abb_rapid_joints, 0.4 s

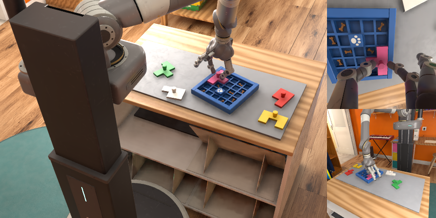R joints 44 76 34 87 -69 41 -61, 610 -187 66, 3 8 -100, 34 94 9, 29, tips 0 -27 176, 30 101 174, 0 26 178, -30 101 174. Torso joints 918. Camera -698 -673 1170, 63 37 -69, 46 -89 -6
MoveAbsJ [43.6,76.3,34.2,87.1,-69.3,40.7,-61.1], vmax, fine, tool0;
g_MoveTo 28.9;
Set_thumb [0.0,-26.6,175.9];
Set_index [30.3,101.1,173.5];
Set_middle [0.0,25.6,178.0];
Set_ring [-30.3,101.1,173.5];
Set_torso [918.0];

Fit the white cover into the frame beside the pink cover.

MoveAbsJ [43.1,68.8,33.5,97.8,-69.7,37.2,-52.9], vmax, fine, tool0;
g_MoveTo 38.6;
Set_thumb [0.0,-32.1,175.9];
Set_index [30.3,123.9,158.2];
Set_middle [0.0,30.1,177.9];
Set_ring [-30.3,123.6,157.7];
